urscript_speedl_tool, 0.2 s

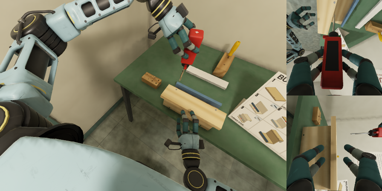R 176 498 218, 7 7 100, 4 -100 6, 48, tips 18 -32 131, 19 32 131, -19 32 131, -19 -32 131. L 158 260 363, 72 65 -25, 33 0 95, 34, tips 18 22 128, 19 -29 131, -19 -28 131, -19 23 130. Base. Head 27 56. Camera 672, 0 83 55, 100 0 0

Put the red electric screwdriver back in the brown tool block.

speedl(in_tool([0.003, 0.001, -0.002, 0.00, 0.00, 0.00]), a=5) # right
rq_move(144) # right
set_thumb([0.000, 0.000, 0.000]) # right
set_index([0.000, 0.000, 0.000]) # right
set_middle([0.000, 0.000, 0.000]) # right
set_ring([0.000, 0.000, 0.000]) # right
speedl(in_tool([0.000, 0.000, 0.000, 0.00, 0.00, 0.00]), a=5) # left
rq_move(211) # left
set_thumb([0.000, 0.000, 0.000]) # left
set_index([0.000, 0.000, 0.000]) # left
set_middle([0.000, 0.000, 0.000]) # left
set_ring([0.000, 0.000, 0.000]) # left
set_base([0.000, 0.000, 0.00])
set_head([0.00, 0.00])
